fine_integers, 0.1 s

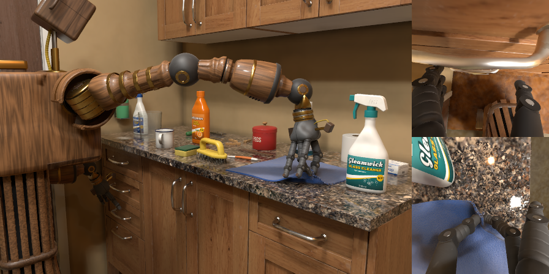R 498 -818 958, 0 -24 -97, -100 2 0, 2, tips 0 -9 145, 23 92 138, 0 11 147, -23 92 138. L 352 237 594, 48 0 -88, 0 -100 0, 126, tips 0 76 145, 23 -74 147, 0 -74 147, -23 -74 147. Camera -391 -1399 1227, 63 76 -17, 77 -64 0
49839,-81845,95796,20737,-21162,2526,201,0,-894,14491,2303,9159,13824,0,1077,14655,-2303,9159,13824,35215,23654,59409,-30432,9,-7775,12610,0,7576,14485,2303,-7410,14652,0,-7410,14652,-2303,-7410,14652

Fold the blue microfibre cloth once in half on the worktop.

52271,-78655,97151,20732,-21166,2494,0,0,420,13922,2303,8780,13960,0,-894,13712,-2303,8780,13960,35239,23656,59354,-30435,8,-7774,12610,0,7575,14485,2303,-7410,14652,0,-7410,14652,-2303,-7410,14652
